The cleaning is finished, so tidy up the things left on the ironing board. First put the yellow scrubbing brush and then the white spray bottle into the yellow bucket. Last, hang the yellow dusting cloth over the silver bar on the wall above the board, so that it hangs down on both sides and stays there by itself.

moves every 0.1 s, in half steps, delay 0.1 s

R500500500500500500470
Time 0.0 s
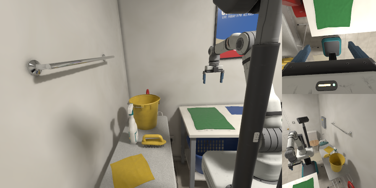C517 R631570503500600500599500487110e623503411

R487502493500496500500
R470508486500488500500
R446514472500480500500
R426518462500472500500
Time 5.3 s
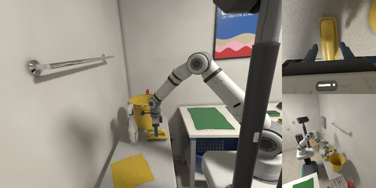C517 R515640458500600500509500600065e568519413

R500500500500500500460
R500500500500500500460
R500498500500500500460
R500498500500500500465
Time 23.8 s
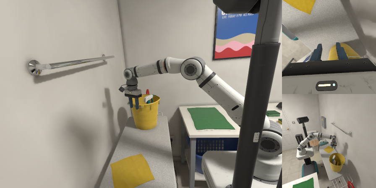C517 R480593459500600501422500563040e558524409

R451576417500490500500
R453576416499490501500
R454576417499490501500
R453576418500490500500
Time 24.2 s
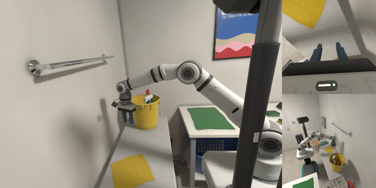C517 R470609440500600500417500556040e551527402

R451578417500490500500
R451576417501490501500
R454576417500492503500
R459570424499492501500
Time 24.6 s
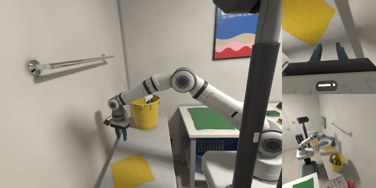C517 R459626423500600500413500550040e542535395

R463562434500492500500
R471548449500494500500
R479532464499496501500
R489516482
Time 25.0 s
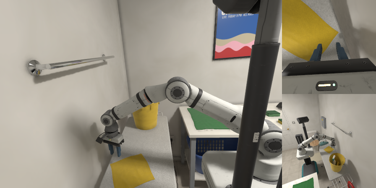C517 R451639409500600500411500545040e534543389

hold
hold
hold
hold
R503518497
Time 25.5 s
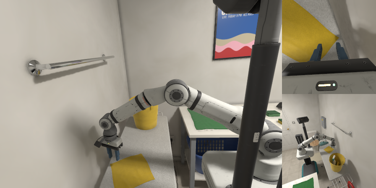C517 R450641406500600500411500545040e533545388

R504536496
R503548494
R504548496500502500500
R503542497
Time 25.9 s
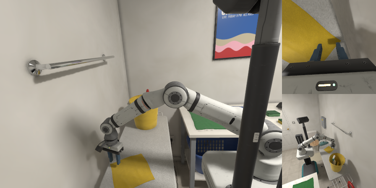C517 R450649405500600500411500545040e532547388

R501530499
R500516500
hold
hold
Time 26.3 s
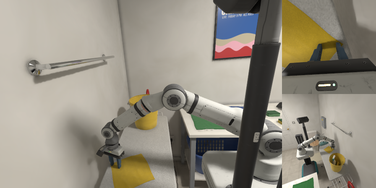C517 R451654405499600500411500545040e531550388

R500504500500500500492
R499504501500500500490
R499504501500500500490
R497504503500500500490
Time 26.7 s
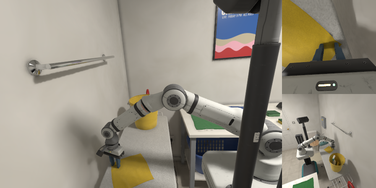C517 R451654405499600500411500545028e531550388

R497504503500500500490
R499504501501500499490
R499504501
R499504501499500499495
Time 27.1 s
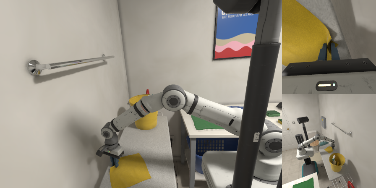C517 R450654406500600501411499546011e530551388

R499504501499500499495
R499504501
R499502501
R497502503
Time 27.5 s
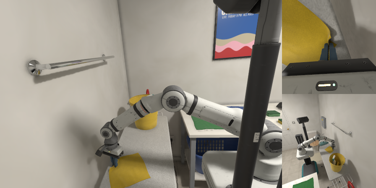C517 R450654406500600500411500546003e530552389

hold
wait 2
R500498500
R500484500e500482500
R500466500e500464500
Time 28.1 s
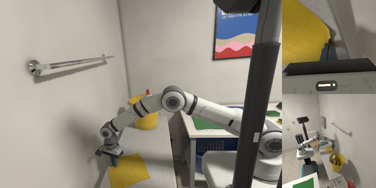C517 R449653406500600500411500546003e530552389

R500452500e500452500
R500452500e500452500
R500456500e500454500
R500468500e500466500
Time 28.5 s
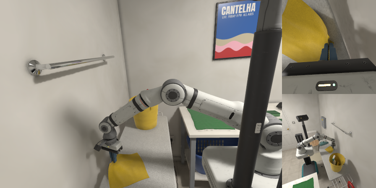C517 R449645406500600500411500546003e530543389

hold
hold
hold
hold
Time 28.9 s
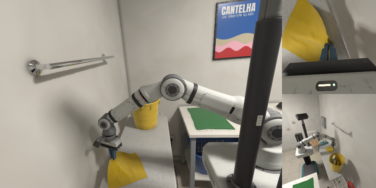C517 R449641406500600500411500546003e530539389

hold
R500478500
R501456501
R507434501500498500500
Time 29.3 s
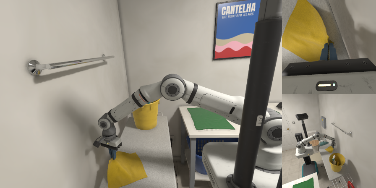C517 R449639406500600500411500546003e530538389

R517424502500496500500
R534414507500492500500
R551406512500490500500
R563402514500488500500
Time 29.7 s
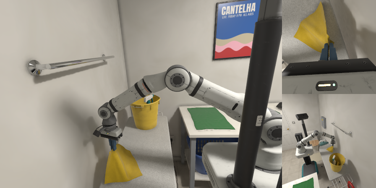C517 R453624407500600500410500543003e536527388

R567402513500486500500
R567402513500484500500
R566400514501486501500
R557396515502486504500
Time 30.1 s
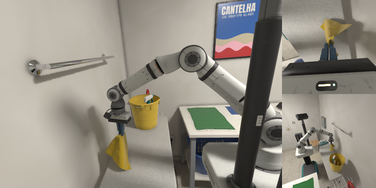C517 R467603409499600500406499533003e550509387

R550392513502486510500
R539388511502488515500
R527386512504490520500
R516382512507492525500
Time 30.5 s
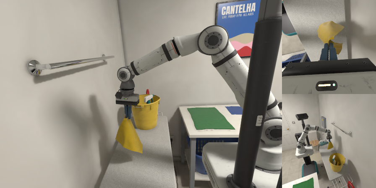C517 R477580412491600501403491524003e568496385

R505380510507492531500
R496378507506494535500
R490378507506494538500
R486378506507494539500
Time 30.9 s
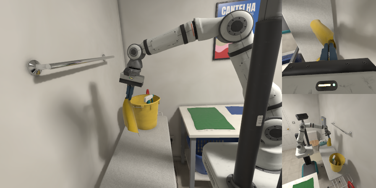C517 R479555414470595505407469518003e584487381

R487378505507496539500
R489386506507496537500
R490398505506496532500
R493424505504496525500
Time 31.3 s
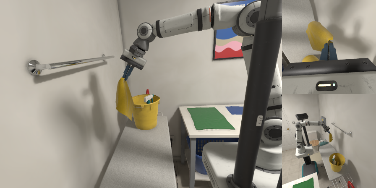C517 R476529415444583508418444512003e596483378

R494448503504498517500
R496472502500498508500
hold
hold
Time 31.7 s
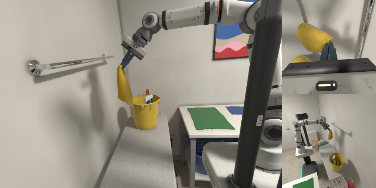C517 R475517416434574508426433509003e600482377

hold
hold
hold
hold
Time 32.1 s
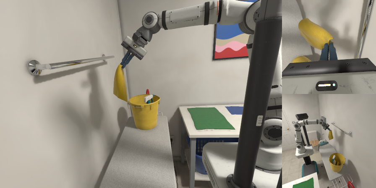C517 R475517416433574508426433509003e600482377

hold
hold
hold
hold
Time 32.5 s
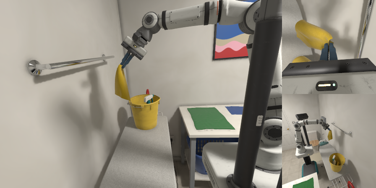C517 R475517416433574508426433509003e600482377

hold
hold
hold
hold
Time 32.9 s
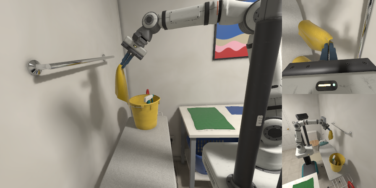C517 R475517416433574508426433509003e600482377

hold
hold
hold
hold
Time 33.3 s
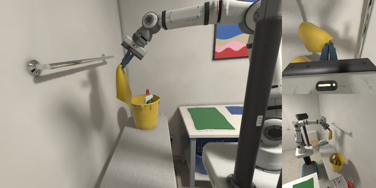C517 R475517416433574508426433509003e600482377

hold
hold
hold
hold
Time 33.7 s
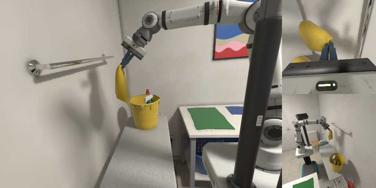C517 R475517416433574508426433509003e600482377

hold
hold
hold
hold
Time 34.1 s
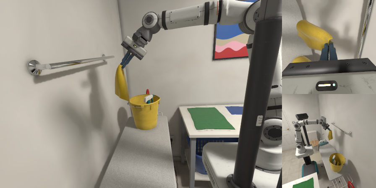C517 R475517416433574508426433509003e600482377

hold
hold
hold
hold
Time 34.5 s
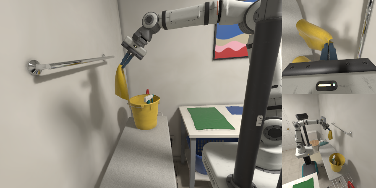C517 R475517416433574508426433509003e600482377

hold
hold
hold
hold
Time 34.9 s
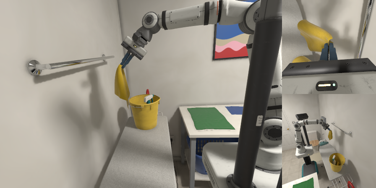C517 R475517416433574508426433509003e600482377

hold
hold
hold
hold
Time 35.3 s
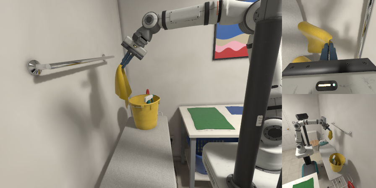C517 R475517416433574508426433509003e600482377

hold
hold
hold
hold
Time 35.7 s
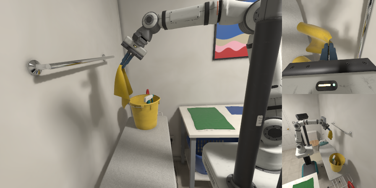C517 R475517416433574508426433509003e600482377

hold
hold
hold
hold
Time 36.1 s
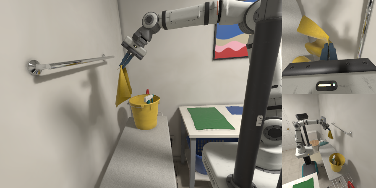C517 R475517416433574508426433509003e600482377

hold
hold
hold
hold
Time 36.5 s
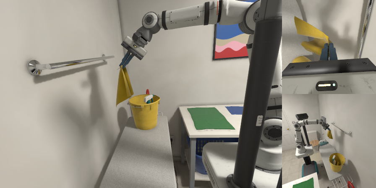C517 R475517416433574508426433509003e600482377

hold
hold
hold
hold
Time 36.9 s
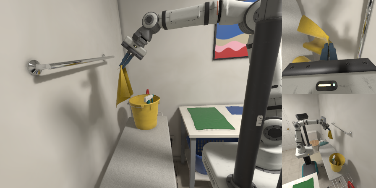C517 R475517416433574508426433509003e600482377

hold
hold
hold
hold
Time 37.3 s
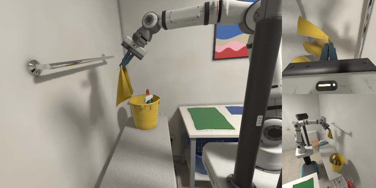C517 R475517416433574508426433509003e600482377

hold
hold
hold
hold
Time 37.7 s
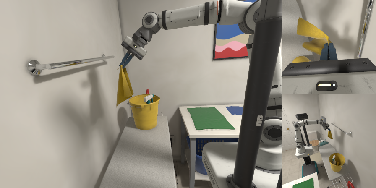C517 R475517416433574508426433509003e600482377

hold
hold
hold
hold
